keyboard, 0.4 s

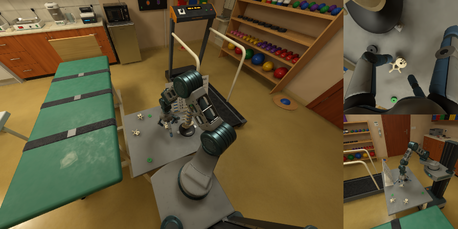R -38 793 533, 0 100 0, -96 0 -29, 63, tips 0 -41 158, 124 0 138, 0 41 158, -124 0 138. Base. Head -22 52. Camera 858, 0 78 62, 100 0 0

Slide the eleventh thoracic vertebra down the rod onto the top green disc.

> a1 f30 s1 e1
